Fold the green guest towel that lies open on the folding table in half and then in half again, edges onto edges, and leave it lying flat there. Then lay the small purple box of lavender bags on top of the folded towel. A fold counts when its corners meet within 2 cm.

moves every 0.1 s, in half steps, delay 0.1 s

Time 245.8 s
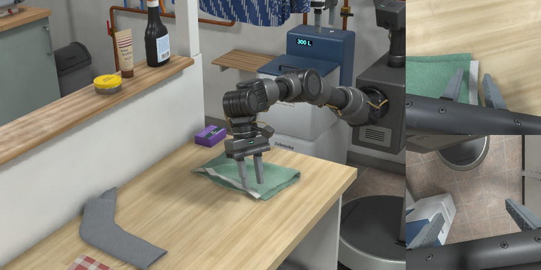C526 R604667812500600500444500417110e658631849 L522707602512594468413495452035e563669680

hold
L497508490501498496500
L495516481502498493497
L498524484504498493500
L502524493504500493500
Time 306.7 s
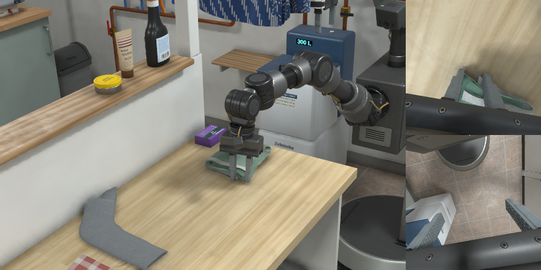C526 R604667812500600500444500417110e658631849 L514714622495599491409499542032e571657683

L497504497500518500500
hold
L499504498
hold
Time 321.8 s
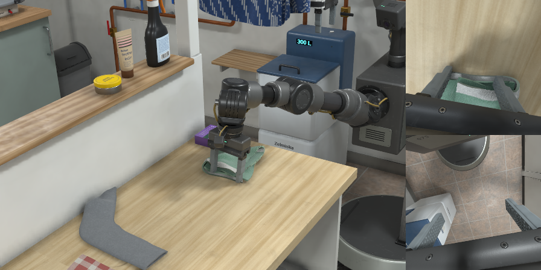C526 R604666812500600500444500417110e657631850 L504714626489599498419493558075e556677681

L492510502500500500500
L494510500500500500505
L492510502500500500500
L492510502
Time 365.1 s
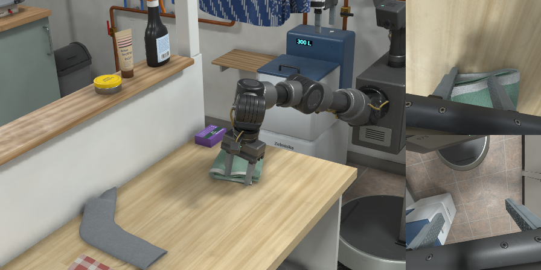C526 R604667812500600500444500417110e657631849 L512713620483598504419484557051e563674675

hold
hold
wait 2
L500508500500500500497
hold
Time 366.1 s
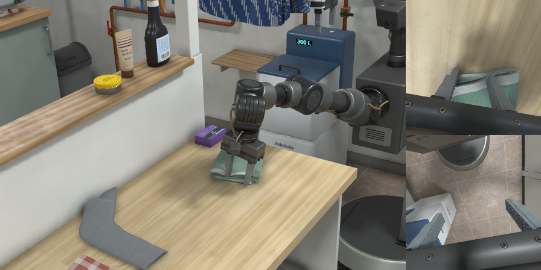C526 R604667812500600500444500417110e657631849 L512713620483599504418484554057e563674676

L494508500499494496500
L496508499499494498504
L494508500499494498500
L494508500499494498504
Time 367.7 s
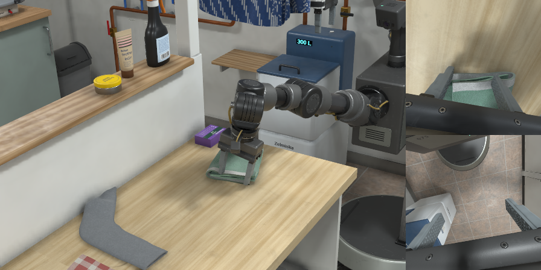C526 R604667812500600500444500417110e658631849 L510711619481598505415481550069e562677674

L514476496492496488500
L515480496491492488500
L516480498491490488507
L525484499491484488500e502464524
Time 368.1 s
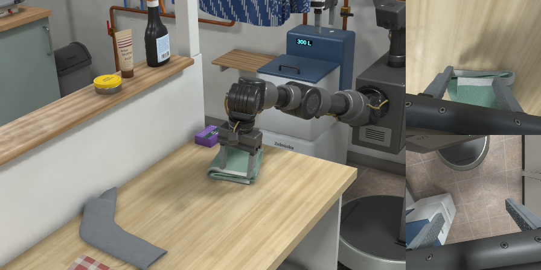C526 R604666811500600500444500417110e657631849 L512706618489599499413491549071e561678674

L532488504491480490500
L526490505492484494500
L513496503
hold
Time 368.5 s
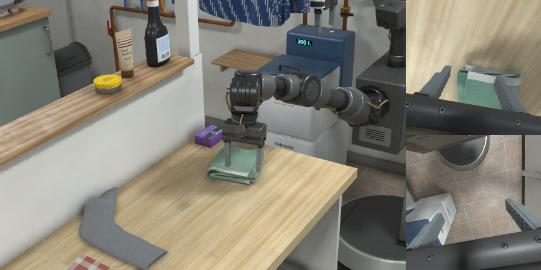C526 R604667812500600500444500417110e657631849 L517703618497600492408500539078e562670679

hold
hold
L494498502503508503496
L488500501505514505492
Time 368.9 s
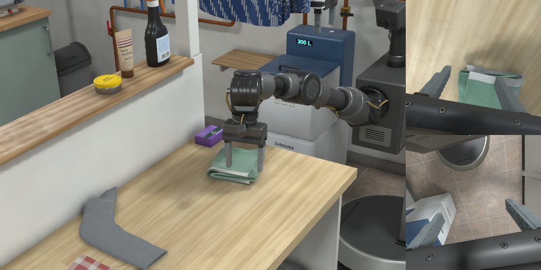C526 R604667811500600500444500417110e657631849 L517703618497600492408501538078e562670680

L485504500506518507500
L484504500506520507483
L481510505509520512500
L481520505512518515500
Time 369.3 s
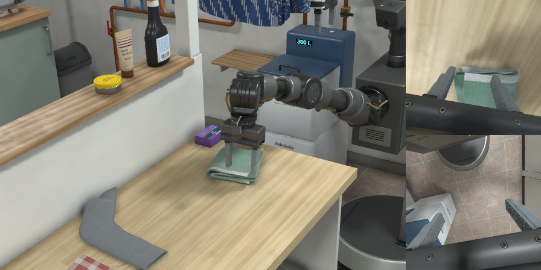C526 R604667811500600500444500417110e657631849 L514704618493600496413495549060e563672677

L488528503509512512500
L496528501
L499524502501500502500e501498502
L499520504501496502497e498502501
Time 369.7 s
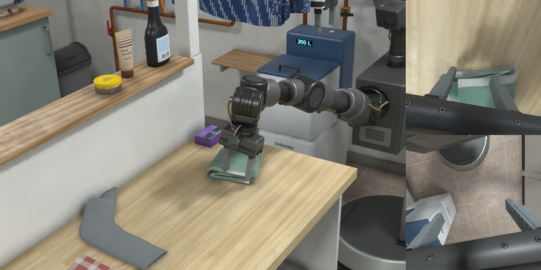C526 R604667811500600500444500417110e657631849 L512710619485599503418486556060e564673675

L501518504501496502500e496504501
L501512502501496502500e494506502
L501510502e492510500
L500508500
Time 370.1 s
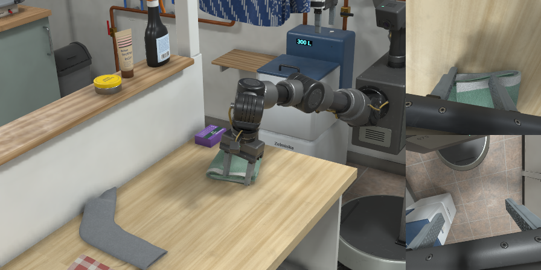C526 R604666812500600500444500417110e657631850 L511713620483599503417484554057e563674676

hold
L500506500
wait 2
L500508500502500499497
hold
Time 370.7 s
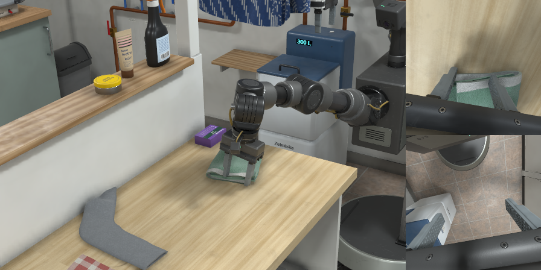C526 R604667812500600500444500417110e657631849 L511713620483599503417484553057e563674675

L500508500502498499500
L498508499502496499508
L496508499499496498500
L496508499499496498511
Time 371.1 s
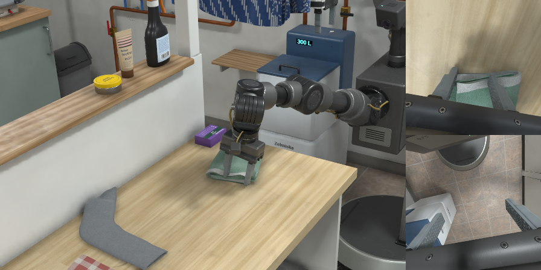C526 R604667812500600500444500417110e657631849 L511713620483598504416484552055e563675675

L496510499499496498500
L496510499499494498504
L494508500
L494510500499496498504
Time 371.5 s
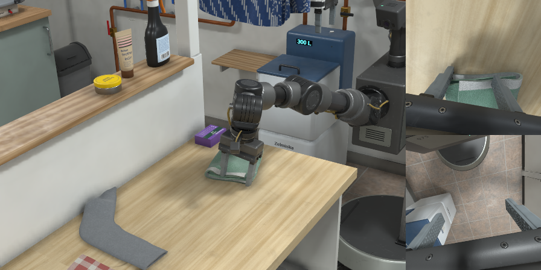C526 R604667812500600500444500417110e657631849 L511713620485599502414486550069e562675676

L494510500499496498500
L494508500501496498504
L494508500502496499500
L494508500500496500500
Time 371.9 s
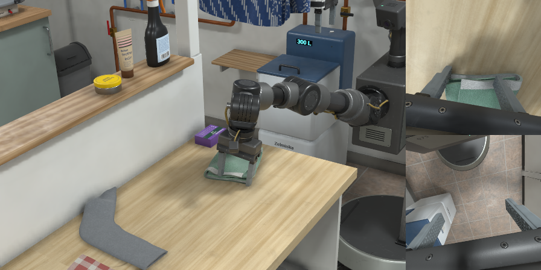C526 R604667812500600500444500417110e657631849 L510713620486599501413487548076e561676676

hold
hold
hold
L497506497504500505497
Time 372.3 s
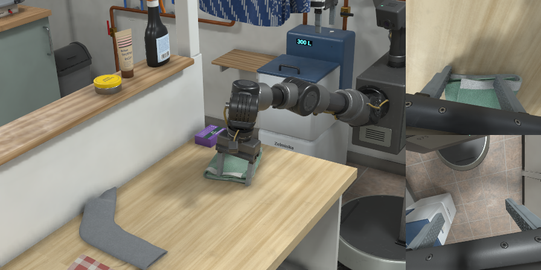C526 R604667812500600500444500417110e657631849 L510713620486599501412487547076e560676677

L495502497507502511500
L496496495507504511500
L496490493504504507500
L497478490501504502504
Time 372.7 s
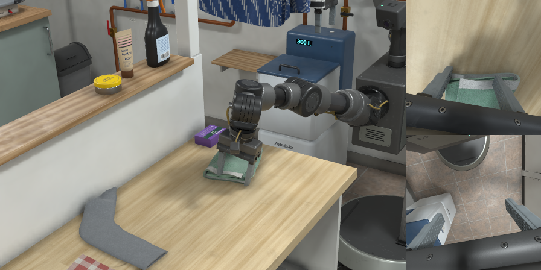C526 R604667812500600500444500417110e657631849 L509712620481598504414482547073e562676675

L501466489496504495500
L511462489491496488500e503502495
L519466493487486481496e502486506
L523474500487478481500e501462525
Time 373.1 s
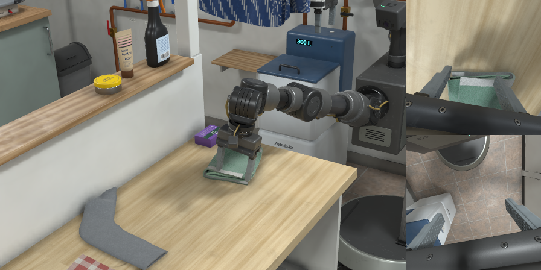C526 R604667811500600500444500417110e657631850 L510707618485599502414486549077e562679673

L526486505488476485500e497456534
L518494505494484491500e499470525
L509498502496494495500e499492511
hold
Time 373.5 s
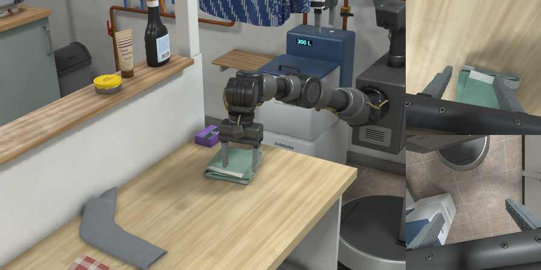C526 R604667812500600500444500417110e657631849 L514703618496600493407499536073e562671678

hold
hold
L501498502
hold
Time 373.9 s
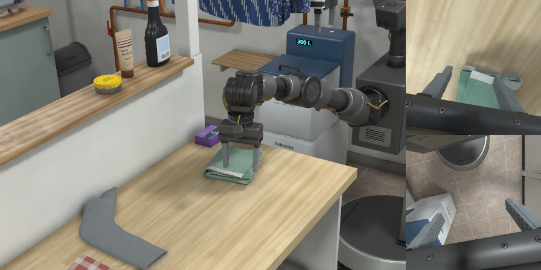C526 R604667812500600500444500417110e657631849 L514703618497600492407500536073e562672678

hold
L502508508504496499475
L506514513506492498460
L504520514506494498462
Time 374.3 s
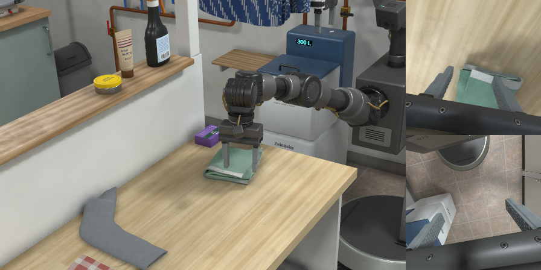C526 R604667812500600500444500417110e657631849 L515705619498600494406500533055e562671679

L503524512502496499473
L500524508
L499518504
L499514502
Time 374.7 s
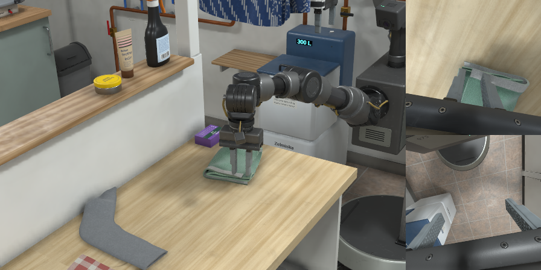C526 R604667812500600500444500417110e657631849 L515709621498600495405500532028e563668681

L500514500499502498500
L500510500
L502508499499500496500
hold
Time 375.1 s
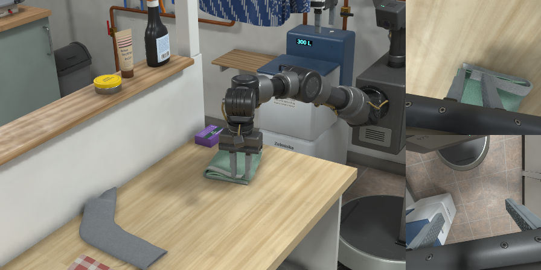C526 R604667812500600500444500417110e657631849 L515711621499600495405501532028e562668681

L500502500
hold
hold
L498502501501500502495
L496502501501500502490
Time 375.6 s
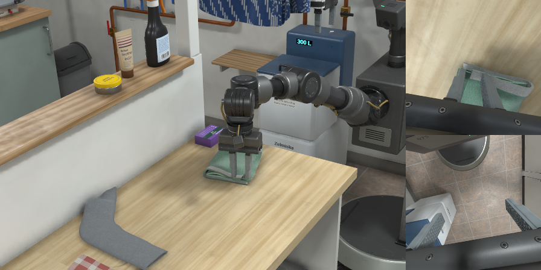C526 R604667812500600500444500417110e657631849 L515712621500600495405502532028e562669681

L494502502
L494502502499500498496
L494502502
L495502504499500498495
